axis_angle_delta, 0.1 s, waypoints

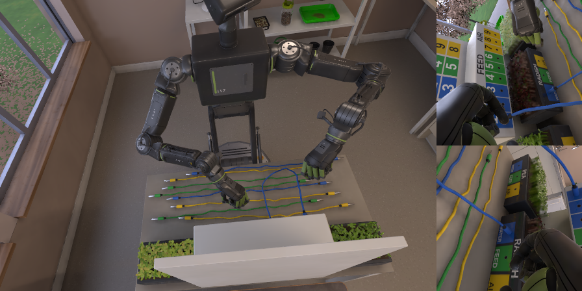R 503 -46 111, 46 -12 -88, 31 95 3, 12, tips 17 28 107, 17 67 108, 6 44 74, -10 41 66, -22 39 59. L 496 241 278, 45 13 -88, -31 95 -2, 13, tips 17 -28 107, 17 -66 108, 7 -44 74, -10 -40 66, -21 -39 59. Base. Camera 830 -43 1035, -56 -4 -83, 7 99 -10

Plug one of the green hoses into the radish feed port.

right position: -2.5 -6.8 1.0; rotation: 0.11 0.41 -0.91 11.9; gripper: 1.2; thumb: 0.0 0.0 0.0; index: 0.0 0.0 0.0; middle: 0.0 0.0 -0.1; ring: 0.0 0.0 0.0; little: 0.1 0.0 0.0
left position: -2.8 2.2 -1.0; rotation: -0.19 0.38 0.91 11.6; gripper: 1.3; thumb: 0.0 0.0 0.0; index: 0.0 0.0 0.0; middle: 0.0 0.0 -0.1; ring: 0.0 0.0 -0.1; little: 0.1 0.0 -0.1
base: 0.1 0.0 -0.1
